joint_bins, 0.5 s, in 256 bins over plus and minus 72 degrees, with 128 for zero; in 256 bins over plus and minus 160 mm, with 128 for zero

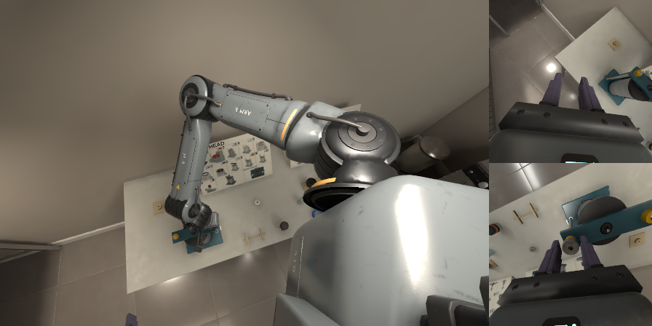R joints 79 26 -126 107 -53 -21 -123, 337 -139 248, -1 0 -100, 94 35 -1, 38. L joints 67 59 -105 118 -23 -40 -80, 470 196 344, 55 -21 -81, -36 -93 0, 34. Torso joints 737. Camera 174 -61 1049, 10 -43 -90, -97 -22 0

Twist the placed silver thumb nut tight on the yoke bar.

128 128 128 128 128 128 128 0 128 128 128 128 128 128 128 93 128
